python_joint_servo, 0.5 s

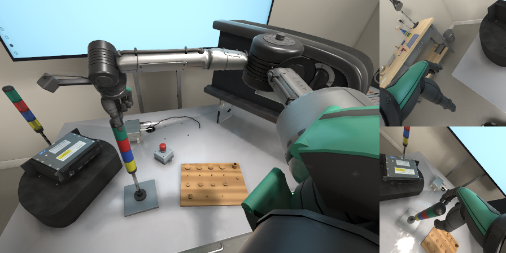R joints 100 49 -94 110 61 -86 81, 509 -172 1188, -1 0 -100, 94 -33 -1, 50, tips 15 14 124, 24 79 125, 7 79 125, -10 40 66, -21 39 59. L joints 6 14 -5 119 -9 -96 39, 449 281 1017, -1 0 -100, -82 -57 1, 96, tips 15 12 123, 21 -106 124, 4 -106 125, -13 -107 122, -28 -104 102. Torso joints 415. Base. Head -42 38. Camera 68 -57 1487, 58 -53 -62, -67 -74 1
right.servo_j([1.743, 0.859, -1.635, 1.924, 1.063, -1.494, 1.419])
right.gripper.move(0.050)
right.move_thumb(0.015, 0.014, 0.124)
right.move_index(0.024, 0.079, 0.125)
right.move_middle(0.007, 0.079, 0.125)
right.move_ring(-0.010, 0.040, 0.066)
right.move_little(-0.021, 0.039, 0.059)
left.servo_j([0.112, 0.250, -0.088, 2.073, -0.160, -1.672, 0.678])
left.gripper.move(0.096)
left.move_thumb(0.015, 0.012, 0.123)
left.move_index(0.021, -0.106, 0.124)
left.move_middle(0.004, -0.106, 0.125)
left.move_ring(-0.013, -0.107, 0.122)
left.move_little(-0.028, -0.104, 0.102)
torso.move(0.415)
base.move(0.000, 0.000, 0.000)
head.move(-0.732, 0.661)

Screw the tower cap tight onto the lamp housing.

right.servo_j([1.750, 0.959, -1.640, 1.943, 1.140, -1.258, 1.058])
right.gripper.move(0.033)
right.move_thumb(0.015, 0.024, 0.124)
right.move_index(0.024, 0.069, 0.125)
right.move_middle(0.007, 0.069, 0.125)
left.servo_j([0.113, 0.249, -0.088, 2.075, -0.160, -1.675, 0.678])
